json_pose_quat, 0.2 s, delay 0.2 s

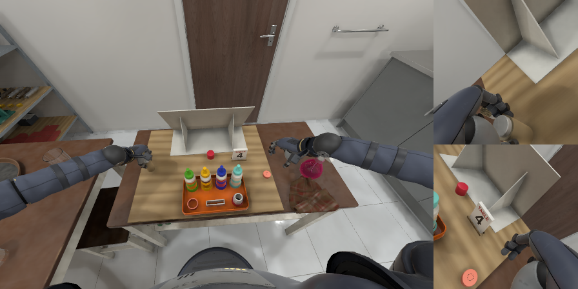R 480 -301 152, 0 0 -100, 92 39 0, 59, tips 15 10 124, 24 84 125, 7 84 125, -10 40 66, -21 39 60. L 565 284 76, 0 0 -100, -99 11 0, 29, tips 14 -23 124, 24 -67 126, 6 -67 125, -10 -40 63, -21 -39 56. Base. Camera 126 -7 702, 63 -6 -77, -9 -100 0
{"right": {"position": [0.480, -0.301, 0.152], "rotation": [0.001, 0.552, 0.834, 0.001], "gripper": 0.059, "thumb": [0.015, 0.010, 0.124], "index": [0.024, 0.084, 0.125], "middle": [0.007, 0.084, 0.125], "ring": [-0.010, 0.040, 0.066], "little": [-0.021, 0.039, 0.060]}, "left": {"position": [0.565, 0.284, 0.076], "rotation": [0.001, -0.666, 0.746, 0.001], "gripper": 0.029, "thumb": [0.014, -0.023, 0.124], "index": [0.024, -0.067, 0.126], "middle": [0.006, -0.067, 0.125], "ring": [-0.010, -0.040, 0.063], "little": [-0.021, -0.039, 0.056]}, "base": [0.000, 0.000, 0.000]}

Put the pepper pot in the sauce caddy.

{"right": {"index": [0.024, 0.083, 0.125], "middle": [0.007, 0.083, 0.125]}, "left": {"position": [0.559, 0.276, 0.095], "rotation": [-0.002, -0.650, 0.760, -0.002], "gripper": 0.014, "thumb": [0.017, -0.045, 0.118], "index": [0.022, -0.054, 0.122], "middle": [0.005, -0.057, 0.121], "ring": [-0.010, -0.040, 0.059], "little": [-0.021, -0.039, 0.053]}}
